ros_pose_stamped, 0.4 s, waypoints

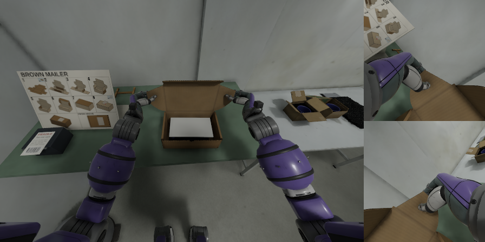R 585 -224 1015, 75 63 -21, 64 -77 0, 15, tips 15 29 125, 21 60 126, 4 59 125, -13 62 122. L 576 138 1016, 76 -62 -21, -63 -77 0, 12, tips 15 -31 125, 21 -61 126, 4 -57 125, -13 -58 123. Base. Head 0 51. Camera 134 0 1371, 63 0 -77, 0 -100 0
right_pose: {position: {x: 0.5846, y: -0.2244, z: 1.0150}, orientation: {x: -0.733, y: -0.264, z: -0.589, w: 0.215}}
right_gripper: {position: 0.0153}
right_thumb: {thumb_x: 0.0150, thumb_y: 0.0292, thumb_z: 0.1253}
right_index: {index_x: 0.0212, index_y: 0.0600, index_z: 0.1262}
right_middle: {middle_x: 0.0042, middle_y: 0.0590, middle_z: 0.1254}
right_ring: {ring_x: -0.0127, ring_y: 0.0617, ring_z: 0.1220}
left_pose: {position: {x: 0.5762, y: 0.1378, z: 1.0156}, orientation: {x: 0.733, y: -0.260, z: 0.591, w: 0.213}}
left_gripper: {position: 0.0123}
left_thumb: {thumb_x: 0.0153, thumb_y: -0.0315, thumb_z: 0.1245}
left_index: {index_x: 0.0208, index_y: -0.0610, index_z: 0.1258}
left_middle: {middle_x: 0.0041, middle_y: -0.0565, middle_z: 0.1253}
left_ring: {ring_x: -0.0126, ring_y: -0.0584, ring_z: 0.1225}
base: {forward: 0.0000, left: 0.0000, turn_left: 0.000}
head: {pan: 0.000, tilt: 0.884}

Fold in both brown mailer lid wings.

right_pose: {position: {x: 0.5731, y: -0.2260, z: 1.0151}, orientation: {x: -0.735, y: -0.254, z: -0.593, w: 0.206}}
right_gripper: {position: 0.0000}
right_thumb: {thumb_x: 0.0200, thumb_y: 0.0675, thumb_z: 0.1064}
right_index: {index_x: 0.0199, index_y: 0.0380, index_z: 0.1155}
right_middle: {middle_x: 0.0042, middle_y: 0.0491, middle_z: 0.1200}
right_ring: {ring_x: -0.0119, ring_y: 0.0547, ring_z: 0.1198}
left_pose: {position: {x: 0.5610, y: 0.1338, z: 1.0169}, orientation: {x: 0.742, y: -0.235, z: 0.598, w: 0.193}}
left_gripper: {position: 0.0000}
left_thumb: {thumb_x: 0.0172, thumb_y: -0.0502, thumb_z: 0.1183}
left_index: {index_x: 0.0203, index_y: -0.0507, index_z: 0.1222}
left_middle: {middle_x: 0.0040, middle_y: -0.0503, middle_z: 0.1233}
left_ring: {ring_x: -0.0122, ring_y: -0.0545, ring_z: 0.1205}
base: {forward: 0.0001, left: 0.0001, turn_left: 0.000}
